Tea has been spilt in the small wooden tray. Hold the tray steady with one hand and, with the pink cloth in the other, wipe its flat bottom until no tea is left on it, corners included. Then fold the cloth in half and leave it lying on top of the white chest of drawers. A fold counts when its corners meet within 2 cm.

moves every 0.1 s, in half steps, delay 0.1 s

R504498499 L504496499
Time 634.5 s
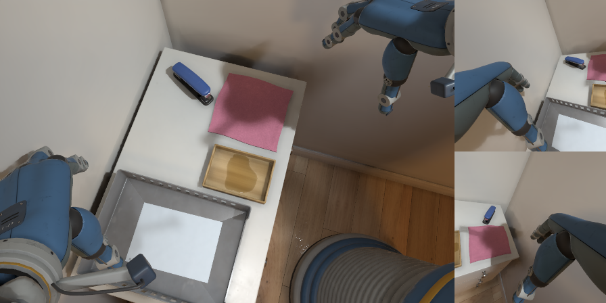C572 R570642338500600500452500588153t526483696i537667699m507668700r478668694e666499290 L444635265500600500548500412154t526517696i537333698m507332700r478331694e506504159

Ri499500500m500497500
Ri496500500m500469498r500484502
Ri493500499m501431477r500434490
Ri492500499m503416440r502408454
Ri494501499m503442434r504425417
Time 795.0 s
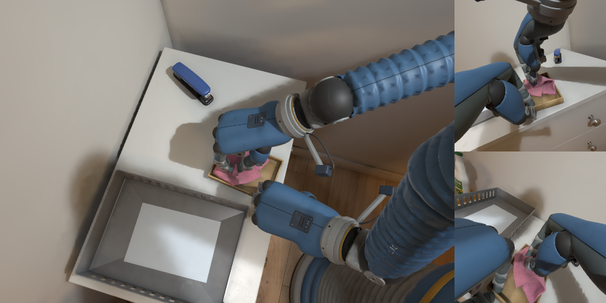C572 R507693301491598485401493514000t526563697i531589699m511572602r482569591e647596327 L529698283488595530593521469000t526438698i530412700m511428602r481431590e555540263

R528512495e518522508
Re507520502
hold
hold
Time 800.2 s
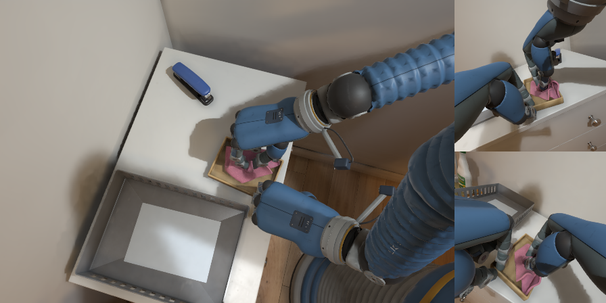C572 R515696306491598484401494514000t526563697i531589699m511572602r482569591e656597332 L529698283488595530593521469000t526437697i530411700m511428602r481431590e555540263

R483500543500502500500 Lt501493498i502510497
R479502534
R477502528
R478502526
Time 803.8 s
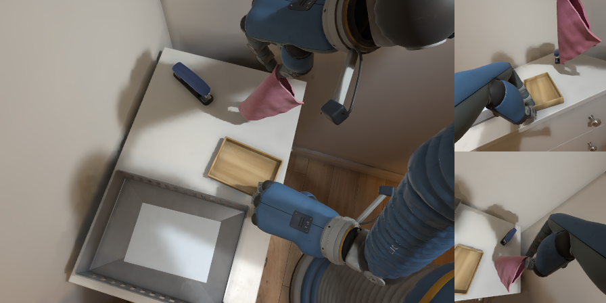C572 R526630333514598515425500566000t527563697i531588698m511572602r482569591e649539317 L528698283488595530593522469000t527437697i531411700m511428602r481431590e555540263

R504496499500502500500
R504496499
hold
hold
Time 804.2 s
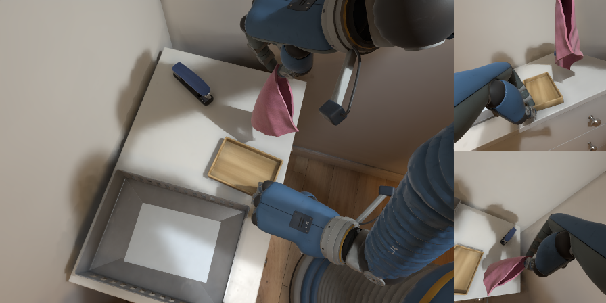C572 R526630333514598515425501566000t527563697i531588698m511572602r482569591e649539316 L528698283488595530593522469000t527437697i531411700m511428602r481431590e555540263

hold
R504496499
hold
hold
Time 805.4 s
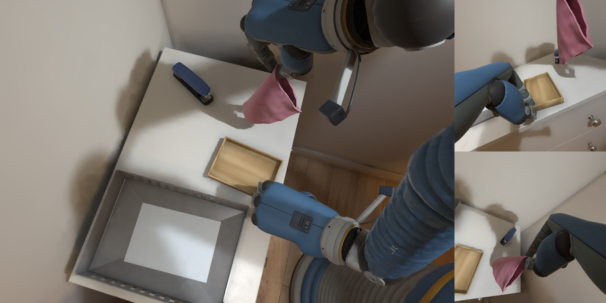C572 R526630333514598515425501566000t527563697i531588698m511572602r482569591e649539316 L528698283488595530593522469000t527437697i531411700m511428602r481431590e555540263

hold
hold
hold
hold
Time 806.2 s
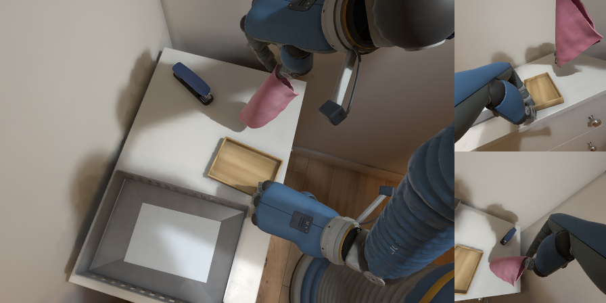C572 R526630333514598515425501566000t527563697i531588698m511572602r482569591e649539316 L528698283488595530593522469000t527437697i531411700m511428602r481431590e555540263

hold
Lt501494499
hold
hold
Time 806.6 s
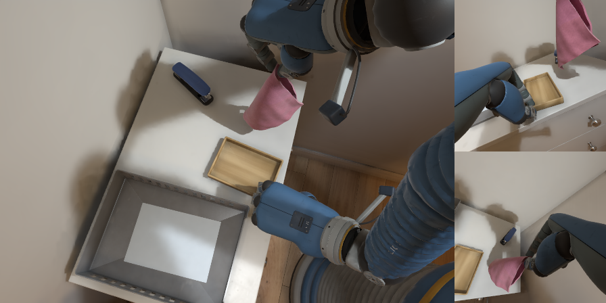C572 R526630333514598515425501566000t527563697i531588698m511572602r482569591e649539316 L528698283488595530593522469000t527437698i531412700m511428602r481431590e555540263

hold
hold
hold
hold
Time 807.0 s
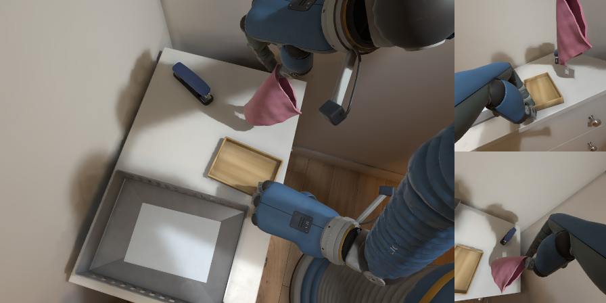C572 R526630333514598515425501566000t527563697i531588698m511572602r482569591e649539316 L528698283488595530593521469000t527437698i531411700m511428602r481431590e555540263

hold
hold
hold
hold
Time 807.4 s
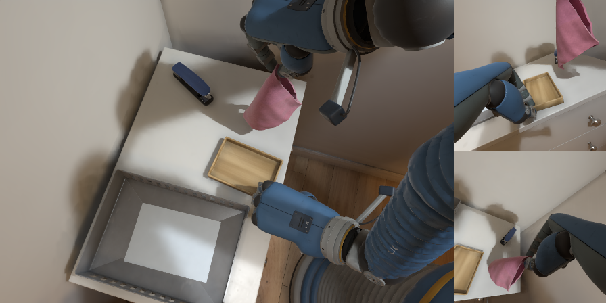C572 R526630333514598515425501566000t527563697i531588698m511572602r482569591e649539316 L528698283488595530593521469000t527437698i531411700m511428602r481431590e555540263

hold
hold
hold
hold
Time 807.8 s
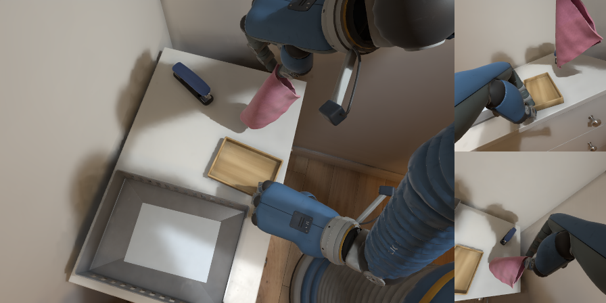C572 R526630333514598515425501566000t527563697i531588698m511572602r482569591e649539316 L528698283488595530593521469000t527437698i531411700m511428602r481431590e555540263

hold
hold
hold
hold
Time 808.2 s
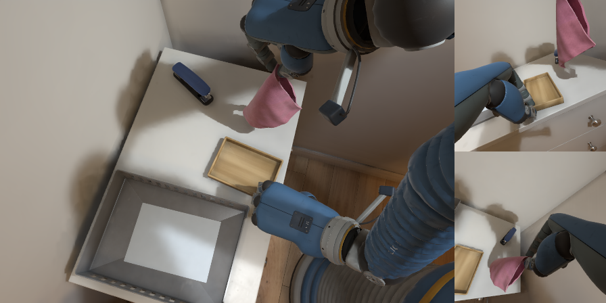C572 R526630333514598515425501566000t527563697i531588698m511572602r482569591e649539316 L528698283488595530593521469000t527437698i531411700m511428602r481431590e555540263

hold
hold
hold
hold
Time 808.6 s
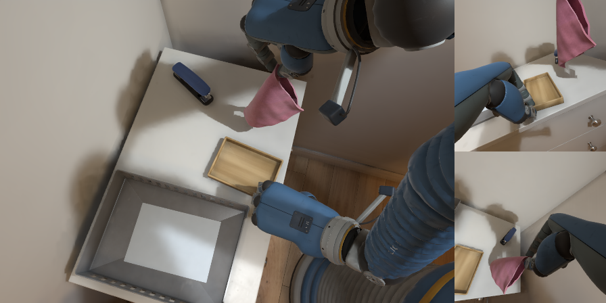C572 R526630333514598515425501566000t527563697i531588698m511572602r482569591e649539316 L528698283488595530593521469000t527437698i531411700m511428602r481431590e555540263

hold
hold
hold
hold
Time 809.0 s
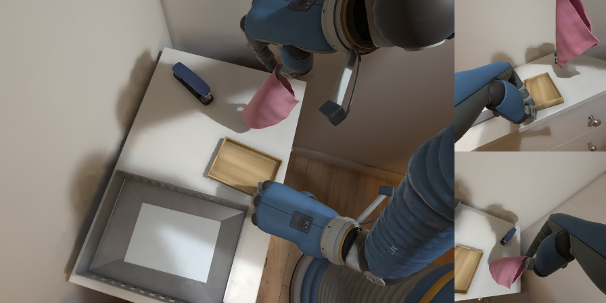C572 R526630333514598515425501566000t527563697i531588698m511572602r482569591e649539316 L528698283488595530593521469000t527437698i531411700m511428602r481431590e555540263

hold
hold
hold
hold
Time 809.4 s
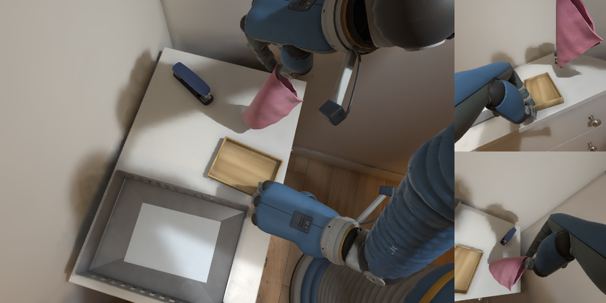C572 R526630333514598515425501566000t527563697i531588698m511572602r482569591e649539316 L528698283488595530593521469000t527437698i531411700m511428602r481431590e555540263

hold
hold
hold
hold
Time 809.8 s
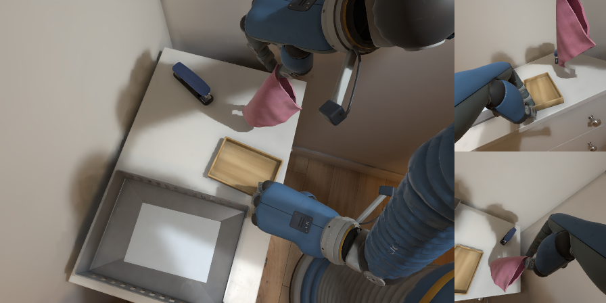C572 R526630333514598515425501566000t527563697i531588698m511572602r482569591e649539316 L528698283488595530593521469000t527437698i531411700m511428602r481431590e555540263

hold
hold
hold
hold
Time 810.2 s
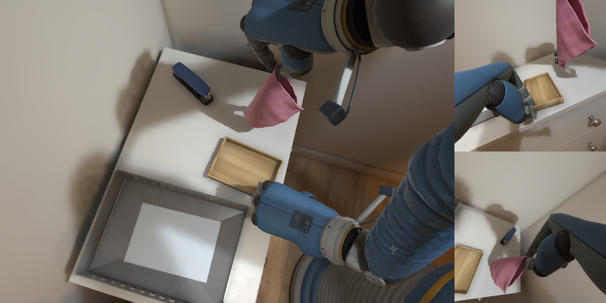C572 R526630333514598515425501566000t527563697i531588698m511572602r482569591e649539316 L528698283488595530593521469000t527437698i531411700m511428602r481431590e555540263

hold
hold
hold
hold
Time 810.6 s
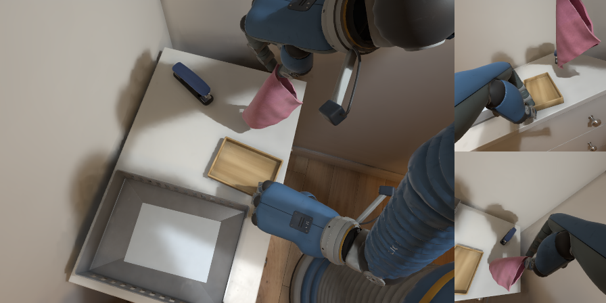C572 R526630333514598515425501566000t527563697i531588698m511572602r482569591e649539316 L528698283488595530593521469000t527437698i531411700m511428602r481431590e555540263

hold
hold
hold
hold
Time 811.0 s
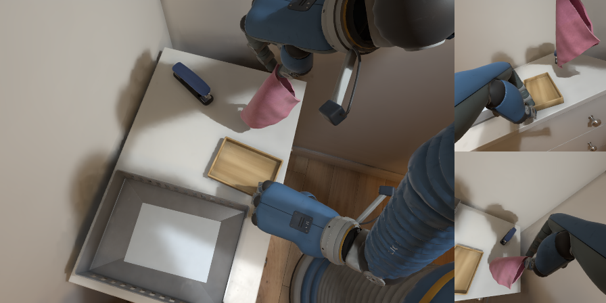C572 R526630333514598515425501566000t527563697i531588698m511572602r482569591e649539316 L528698283488595530593521469000t527437698i531411700m511428602r481431590e555540263

hold
hold
hold
hold
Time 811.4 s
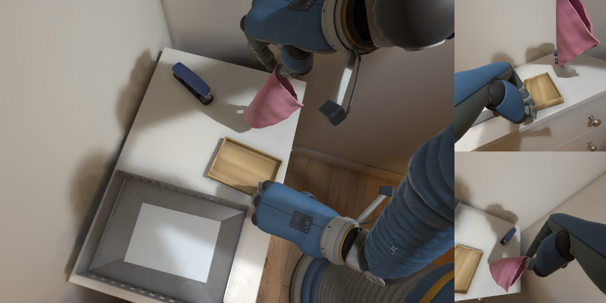C572 R526630333514598515425501566000t527563697i531588698m511572602r482569591e649539316 L528698283488595530593521469000t527437698i531411700m511428602r481431590e555540263

hold
hold
hold
hold
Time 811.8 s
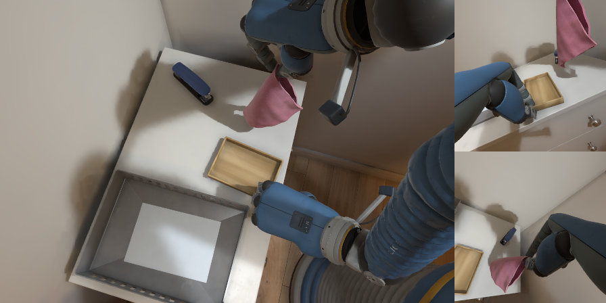C572 R526630333514598515425501566000t527563697i531588698m511572602r482569591e649539316 L528698283488595530593521469000t527437698i531411700m511428602r481431590e555540263

hold
hold
hold
hold
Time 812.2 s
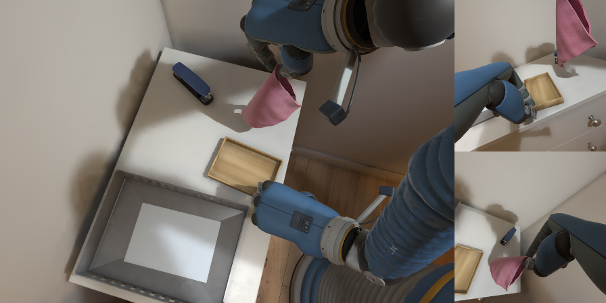C572 R526630333514598515425501566000t527563697i531588698m511572602r482569591e649539316 L528698283488595530593521469000t527437698i531411700m511428602r481431590e555540263

hold
hold
hold
hold
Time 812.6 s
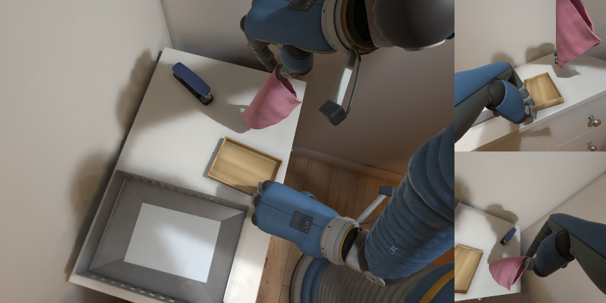C572 R526630333514598515425501566000t527563697i531588698m511572602r482569591e649539316 L528698283488595530593521469000t527437698i531411700m511428602r481431590e555540263

hold
R494498485499496503500
R483500472495494504500
R476504460493490505500
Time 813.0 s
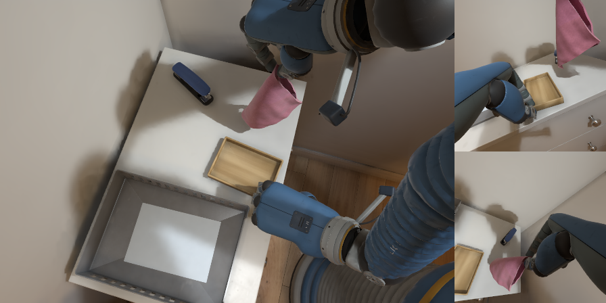C572 R525630333514598515425500566000t527563697i531588698m511572602r482569591e649539316 L528698283488595530593521469000t527437698i531411700m511428602r481431590e555540263

R473504457493490505500
R472504455494490507500e483526500
R472502455492490507500e484528502
R473504457492490507500e484530504
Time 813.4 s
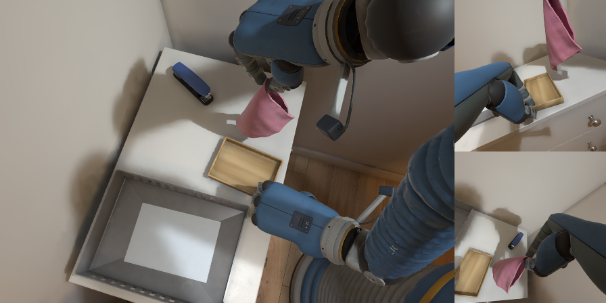C572 R519632325510599512421501561000t527563697i531588698m511572602r482569591e647542315 L528698283488595530593522469000t527437698i531411700m511428602r481431590e555540263

R474504461492490507500e482528503
R482502470
R492498484
hold
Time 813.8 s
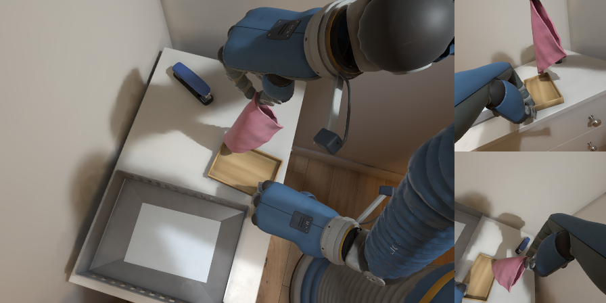C572 R515633320507599509418501557000t527563697i531588698m511572602r482569591e645543315 L528698283488595530593521469000t527437698i531412700m511428602r481431590e555540263

hold
hold
hold
hold
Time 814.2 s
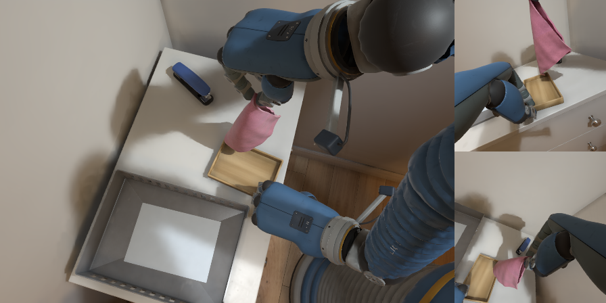C572 R515633319506599509418500557000t527563697i531588698m511572602r482569591e645544316 L528698283488595530593522469000t527437698i531411700m511428602r481431590e555540263

hold
hold
hold
hold
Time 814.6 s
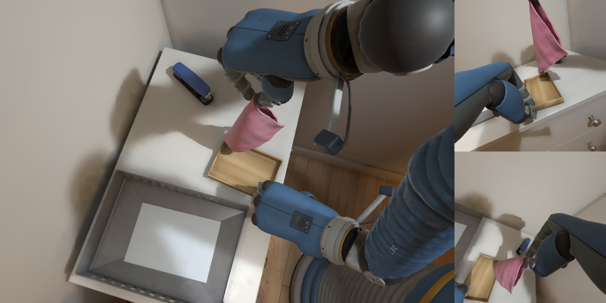C572 R515633319506599509418500557000t527563697i531588698m511572602r482569591e645544316 L528698283488595530593521469000t527437698i531411700m511428602r481431590e555540263

hold
hold
hold
hold
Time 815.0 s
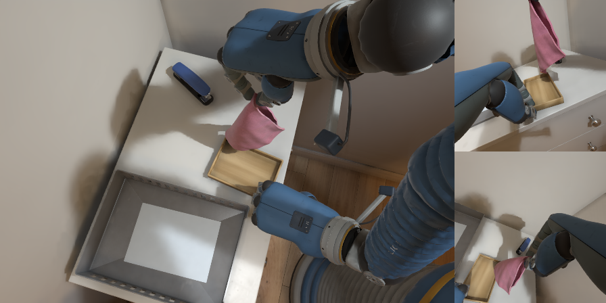C572 R515633319506599509418500557000t527563697i531588698m511572602r482569591e645544316 L528698283488595530593521469000t527437698i531411700m511428602r481431590e555540263

hold
hold
hold
hold
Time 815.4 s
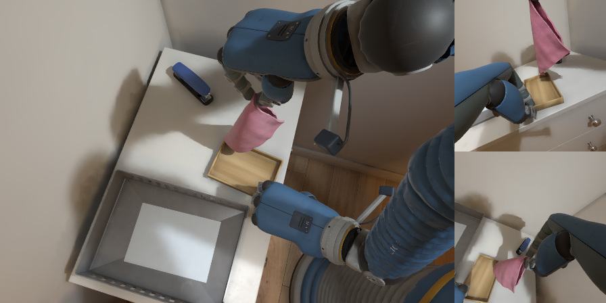C572 R515633319506599509418500557000t527563697i531588698m511572602r482569591e645544316 L528698283488595530593521469000t527437698i531411700m511428602r481431590e555540263

hold
hold
hold
hold
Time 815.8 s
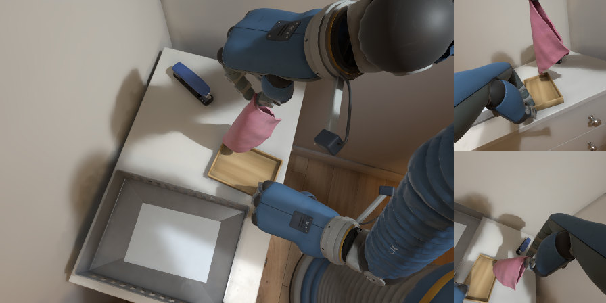C572 R515633319506599509418500557000t527563697i531588698m511572602r482569591e645544316 L528698283488595530593521469000t527437698i531411700m511428602r481431590e555540263

hold
hold
hold
hold
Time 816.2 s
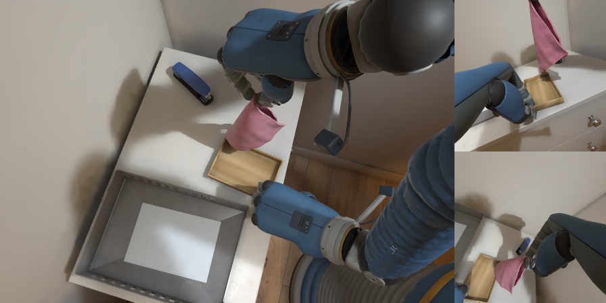C572 R515633319506599509418500557000t527563697i531588698m511572602r482569591e645544316 L528698283488595530593521469000t527437698i531411700m511428602r481431590e555540263

hold
hold
hold
hold
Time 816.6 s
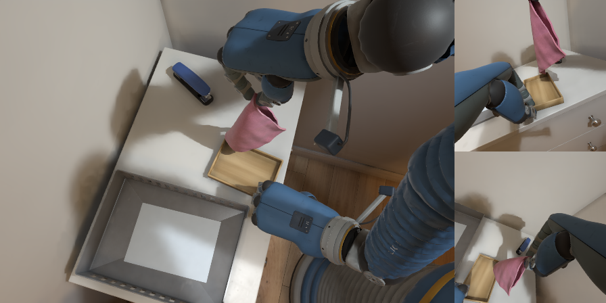C572 R515633319506599509418500557000t527563697i531588698m511572602r482569591e645544316 L528698283488595530593521469000t527437698i531411700m511428602r481431590e555540263

hold
hold
hold
hold
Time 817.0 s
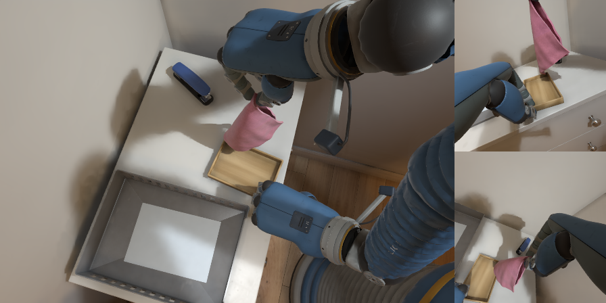C572 R515633319506599509418500557000t527563697i531588698m511572602r482569591e645544316 L528698283488595530593521469000t527437698i531411700m511428602r481431590e555540263

hold
hold
hold
hold
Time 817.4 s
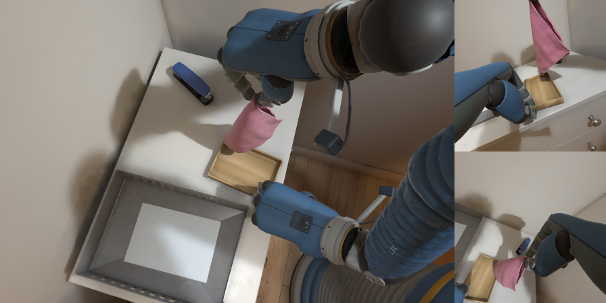C572 R515633319506599509418500557000t527563697i531588698m511572602r482569591e645544316 L528698283488595530593521469000t527437698i531411700m511428602r481431590e555540263

hold
hold
hold
Lt502494498
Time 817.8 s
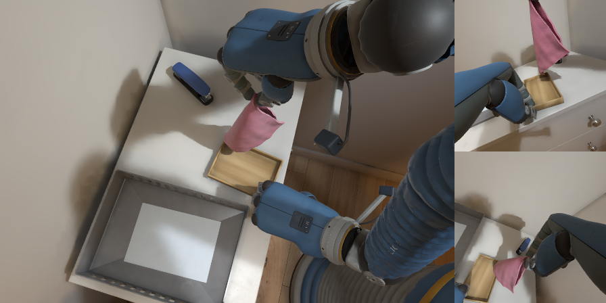C572 R515633319506599509418500557000t527563697i531588698m511572602r482569591e645544316 L528698283488595530593521469000t527437698i531411700m511428602r481431590e555540263

hold
hold
hold
hold
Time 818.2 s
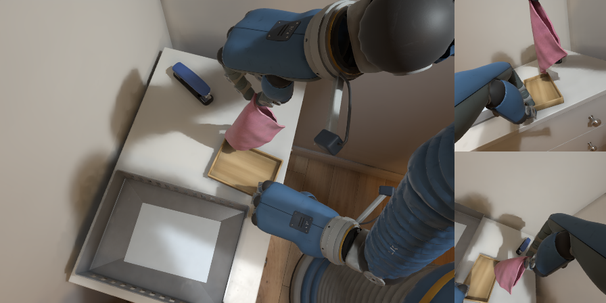C572 R515633319506599509418500557000t527563697i531588698m511572602r482569591e645544316 L528698283488595530593522469000t527437698i531412700m511428602r481431590e555540263

hold
hold
hold
hold
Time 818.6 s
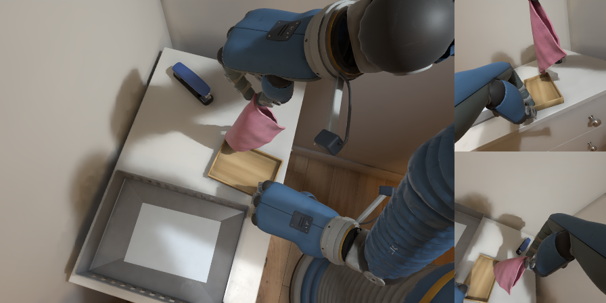C572 R515633319506599509418500557000t527563697i531588698m511572602r482569591e645544316 L528698283488595530593522469000t527437698i531412700m511428602r481431590e555540263

hold
hold
hold
hold
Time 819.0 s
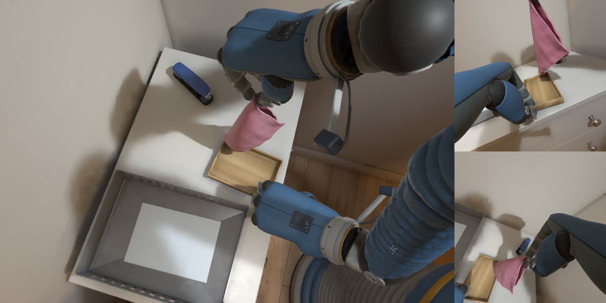C572 R515633319506599509418500557000t527563697i531588698m511572602r482569591e645544316 L528698283488595530593522469000t527437698i531412700m511428602r481431590e555540263

hold
hold
hold
hold
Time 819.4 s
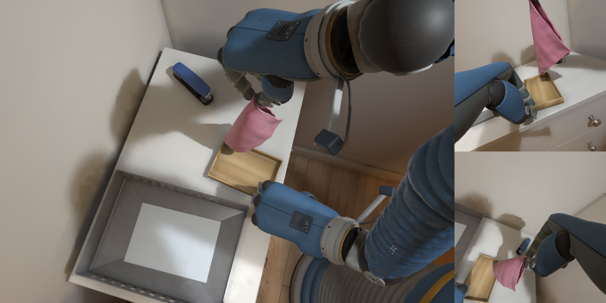C572 R515633319506599509418500557000t527563697i531588698m511572602r482569591e645544316 L528698283488595530593522469000t527437698i531412700m511428602r481431590e555540263

hold
R505510496
R507522495
R506534493
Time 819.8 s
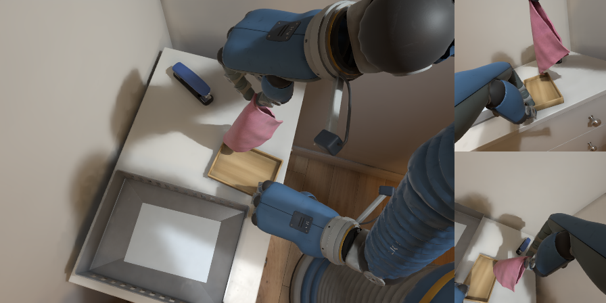C572 R515634319506599509418500557000t527563697i531588698m511572602r482569591e645544316 L528698283488595530593522469000t527437698i531412700m511428602r481431590e555540263

R504536494
R503534497
R502530499e487532505
R498526501
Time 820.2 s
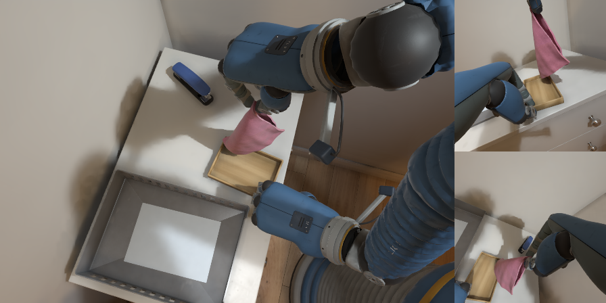C572 R515640319507599509418501557000t527563697i531588698m511572602r482569591e644545316 L528698283488595530593522469000t527437698i531412700m511428602r481431590e555540263

R494522500
R490516502
R486512501
hold
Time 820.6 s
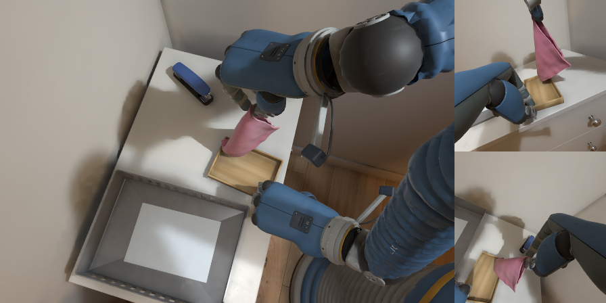C572 R513644319507599508418501557000t527563697i531588698m511572602r482569591e643549316 L528698283488595530593522469000t527437698i531412700m511428602r481431590e555540263

R496500501
hold
hold
hold
